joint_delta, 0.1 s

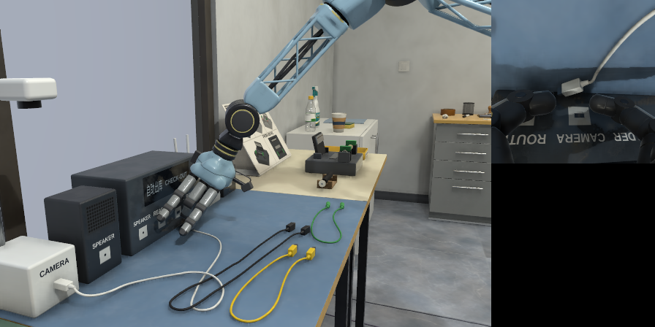R joints 47 59 32 90 -48 15 -71, 851 -320 32, 48 0 -88, 16 98 9, 37, tips 0 -32 158, 30 122 159, 0 29 160, -30 122 159. Torso joints 505. Camera 603 678 382, 11 -97 -21, -99 -11 -1

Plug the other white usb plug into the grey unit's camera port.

R488500484500501490516501t500500500i500503497m500500500r500504496
